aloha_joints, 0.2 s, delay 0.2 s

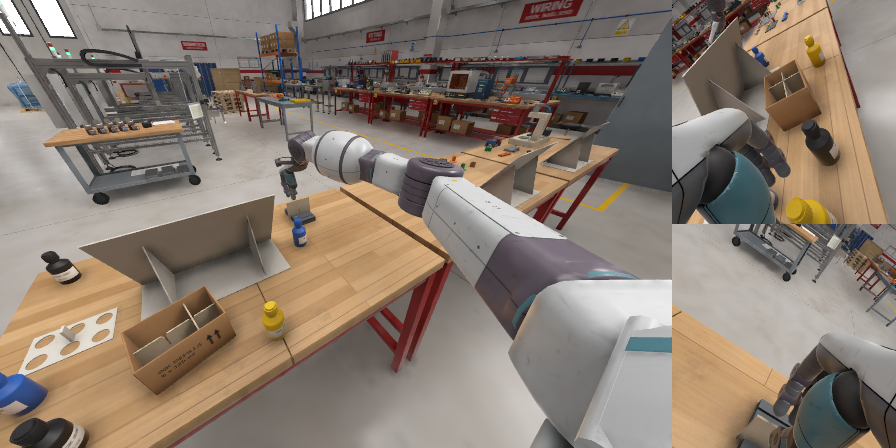R joints 110 38 -80 53 71 -56 19, 1020 -376 979, 0 0 -100, 100 -1 0, 13, tips 21 42 153, 30 74 154, 6 74 155. L joints 84 86 -58 111 114 -64 -48, 578 419 1001, 0 0 -100, -40 92 0, 54, tips 21 -21 153, 30 -96 154, 6 -96 154. Torso joints 439. Base. Head -34 34. Camera 208 -50 1411, 68 -46 -57, -56 -83 0
[1.474, 1.499, -1.010, 1.942, 1.995, -1.111, -0.838, 0.45, 0.021, -0.021, 0.153, 0.030, -0.096, 0.154, 0.006, -0.096, 0.154, 1.922, 0.659, -1.399, 0.933, 1.236, -0.974, 0.334, 0.11, 0.021, 0.042, 0.153, 0.030, 0.074, 0.154, 0.006, 0.074, 0.155, 0.439, 0.000, 0.000, 0.000, -0.599, 0.602]

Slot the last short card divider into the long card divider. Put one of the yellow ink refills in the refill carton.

[1.475, 1.498, -1.009, 1.943, 1.995, -1.112, -0.837, 0.46, 0.021, -0.022, 0.153, 0.030, -0.096, 0.154, 0.006, -0.096, 0.154, 1.914, 0.626, -1.391, 0.869, 1.244, -0.958, 0.299, 0.11, 0.021, 0.042, 0.153, 0.030, 0.074, 0.154, 0.006, 0.074, 0.155, 0.439, 0.000, 0.000, 0.000, -0.598, 0.602]
